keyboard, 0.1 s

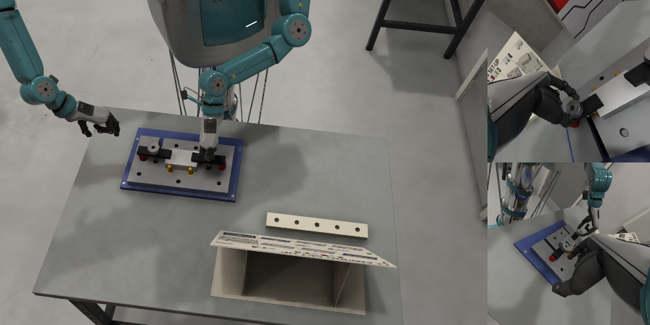R -366 998 736, 0 100 0, 100 0 5, 41, tips 15 8 124, 15 85 125, 6 43 74. L -67 1071 721, 0 100 0, 0 0 100, 11, tips -2 -26 125, 31 -61 126, 7 -45 70. Base. Camera 1180, 3 84 54, 100 -4 0

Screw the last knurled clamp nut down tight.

L> z4 thumb 2 2 0 index -2 -2 0
